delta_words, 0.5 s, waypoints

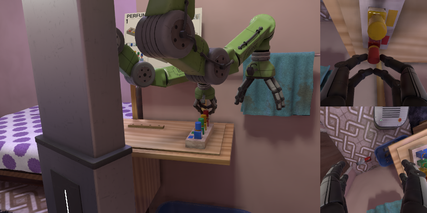R 340 234 927, 1 100 2, -76 0 65, 126, tips 18 -74 147, 18 74 147, -18 74 147, -18 -74 147. L 214 351 1290, 13 88 46, -96 -1 28, 23, tips 18 19 146, 18 -20 146, -18 -8 142, -18 6 142. Base. Camera 472, -1 24 97, 100 4 0

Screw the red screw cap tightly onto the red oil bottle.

R right 0 tipaway 0t500500500i500500500m500500500r500500500 L down 1 open 13t500507501i500494501m500484504r500518504 B500500500
